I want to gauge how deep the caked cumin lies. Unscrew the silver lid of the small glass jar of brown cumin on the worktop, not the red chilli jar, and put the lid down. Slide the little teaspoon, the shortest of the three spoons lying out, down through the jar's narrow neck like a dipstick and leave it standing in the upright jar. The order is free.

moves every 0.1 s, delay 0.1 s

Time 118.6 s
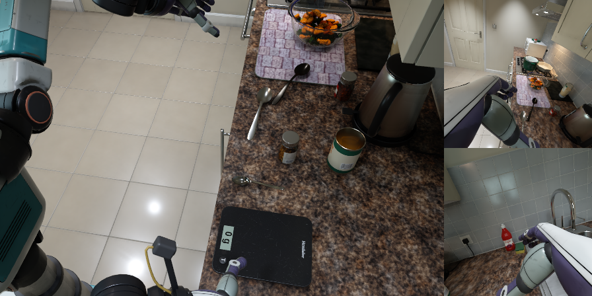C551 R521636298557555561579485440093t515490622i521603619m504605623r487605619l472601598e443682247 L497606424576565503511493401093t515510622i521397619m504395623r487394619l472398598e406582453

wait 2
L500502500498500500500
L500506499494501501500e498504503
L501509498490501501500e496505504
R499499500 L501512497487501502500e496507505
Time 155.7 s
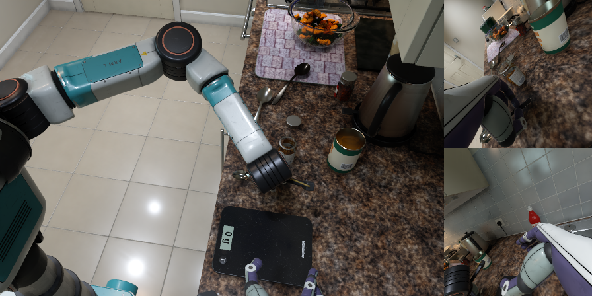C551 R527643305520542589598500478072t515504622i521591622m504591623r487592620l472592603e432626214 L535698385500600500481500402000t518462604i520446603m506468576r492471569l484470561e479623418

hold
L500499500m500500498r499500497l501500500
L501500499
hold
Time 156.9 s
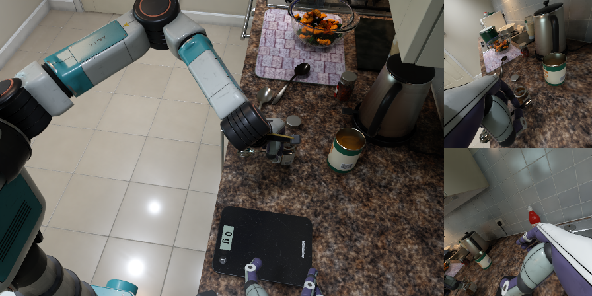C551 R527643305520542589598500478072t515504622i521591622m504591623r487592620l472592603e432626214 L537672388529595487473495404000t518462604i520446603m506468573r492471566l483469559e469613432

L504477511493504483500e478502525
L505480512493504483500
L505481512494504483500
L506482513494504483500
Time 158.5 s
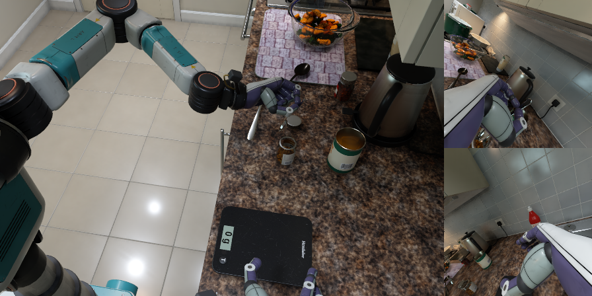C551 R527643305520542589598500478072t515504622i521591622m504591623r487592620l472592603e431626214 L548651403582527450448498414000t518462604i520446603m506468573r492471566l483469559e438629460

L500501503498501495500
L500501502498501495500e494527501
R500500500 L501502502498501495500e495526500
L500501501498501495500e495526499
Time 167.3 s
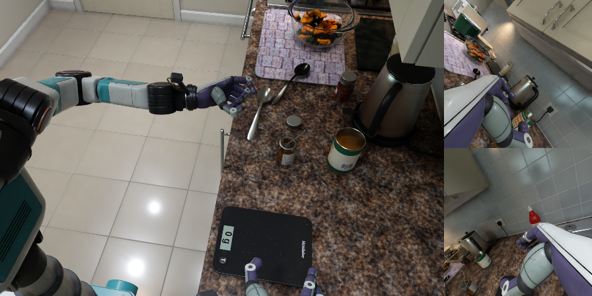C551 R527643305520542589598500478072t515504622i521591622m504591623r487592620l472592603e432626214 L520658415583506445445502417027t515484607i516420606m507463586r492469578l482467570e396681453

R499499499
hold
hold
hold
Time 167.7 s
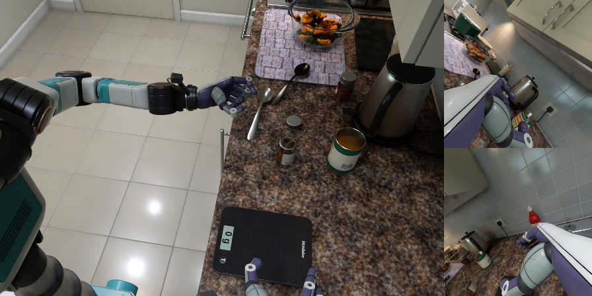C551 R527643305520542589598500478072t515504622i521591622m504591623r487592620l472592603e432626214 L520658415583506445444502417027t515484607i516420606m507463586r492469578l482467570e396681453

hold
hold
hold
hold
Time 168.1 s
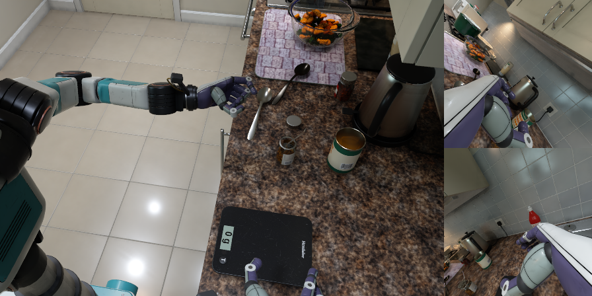C551 R527643305520542589598500478072t515504622i521591622m504591623r487592620l472592603e432626214 L520658415583506445444502417027t515484607i516420606m507463586r492469578l482467570e396681453

hold
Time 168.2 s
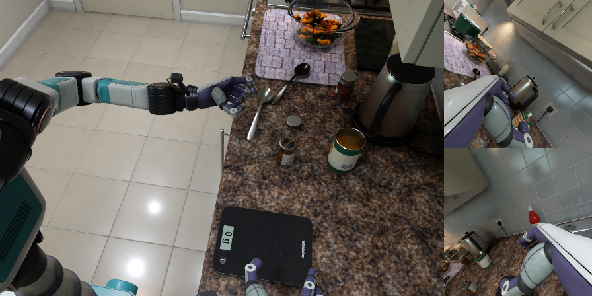C551 R527643305520542589598500478072t515504622i521591622m504591623r487592620l472592603e432626214 L520658415583506445444502417027t515484607i516420606m507463586r492469578l482467570e396681453

hold
hold
hold
hold
hold
hold
hold
hold
hold
hold
hold
hold
hold
hold
hold
L499499500
R500500500
hold
hold
L499499500
hold
hold
hold
hold
hold
hold
R499499500
hold
hold
hold
hold
hold
hold
hold
hold
hold
hold
hold
hold
hold
hold
R499499500 L499499500
hold
R501500500
R500500501
hold
hold
R500500500
hold
hold
hold
hold
hold
hold
hold
hold
hold
hold
hold
hold
hold
hold
hold
hold
hold
hold
hold
hold
hold
hold
hold
hold
L500500500
L501500499
hold
hold
hold
hold
R499499501
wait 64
done
